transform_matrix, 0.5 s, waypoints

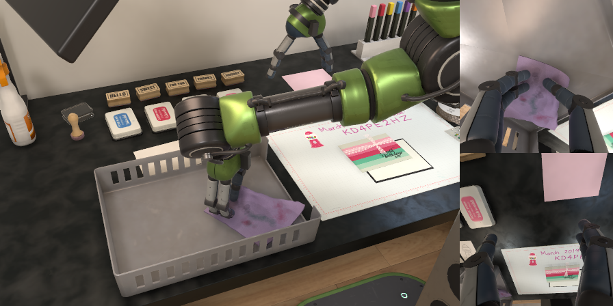R 482 86 99, 2 1 -100, -2 -100 -2, 126, tips 0 -75 146, 12 74 147, -12 74 147. L 194 368 22, 2 -4 -100, 70 -72 4, 20, tips 0 19 146, 12 -18 146, -12 -18 147. Camera -361 566 623, 73 -26 -63, -34 -94 0
right matrix: 1.000 -0.018 0.015 0.482 -0.019 -1.000 0.015 0.086 0.015 -0.015 -1.000 0.099; gripper: 0.126; thumb: 0.000 -0.075 0.146; index: 0.012 0.074 0.147; middle: -0.012 0.074 0.147
left matrix: 0.717 0.697 0.015 0.194 0.697 -0.716 -0.038 0.368 -0.016 0.038 -0.999 0.022; gripper: 0.020; thumb: 0.000 0.019 0.146; index: 0.012 -0.018 0.146; middle: -0.012 -0.018 0.147

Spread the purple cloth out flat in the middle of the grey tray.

right matrix: 1.000 -0.018 0.016 0.482 -0.018 -1.000 0.015 0.087 0.016 -0.016 -1.000 0.099
left matrix: 0.717 0.697 0.016 0.203 0.697 -0.716 -0.040 0.393 -0.017 0.040 -0.999 0.022; index: 0.012 -0.019 0.147
